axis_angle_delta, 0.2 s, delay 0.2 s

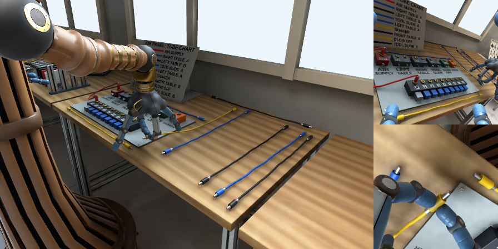R 263 -315 46, 0 0 -100, 19 98 0, 7, tips 0 -12 163, 127 0 172, 0 14 163, -122 0 174. L 121 296 245, 84 -55 2, -19 -26 95, 195, tips 0 110 179, 110 0 179, 0 -109 179, -109 0 179. Camera -220 -1006 505, 63 64 -44, 72 -70 0

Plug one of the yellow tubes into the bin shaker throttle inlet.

right position: 0.0 -0.1 3.0; rotation: -0.31 0.95 -0.03 0.1; gripper: 0.0; thumb: 0.0 0.3 -0.2; index: 0.5 0.0 -0.3; middle: 0.0 -0.5 -0.3; ring: 0.0 0.0 0.0
left position: 0.0 0.0 0.0; rotation: -0.53 0.83 -0.16 0.1; thumb: 0.0 0.1 0.0; index: 0.0 0.0 0.0; middle: 0.0 0.0 0.0; ring: -0.1 0.0 0.0
